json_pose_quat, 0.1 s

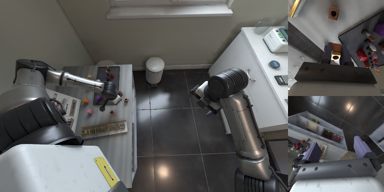R 493 18 382, 0 0 -100, 0 -100 0, 94. L 240 394 91, 0 0 -100, -14 99 0, 24. Base. Camera 198 45 858, 26 30 -92, 76 -65 0
{"right": {"position": [0.493, 0.018, 0.382], "rotation": [0.000, -1.000, 0.000, 0.000], "gripper": 0.094}, "left": {"position": [0.240, 0.394, 0.091], "rotation": [0.000, 0.069, -0.998, -0.001], "gripper": 0.024}, "base": [0.000, 0.000, 0.000]}

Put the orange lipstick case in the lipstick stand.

{"left": {"position": [0.198, 0.385, 0.100], "rotation": [0.000, 0.011, -1.000, -0.001], "gripper": 0.014}}
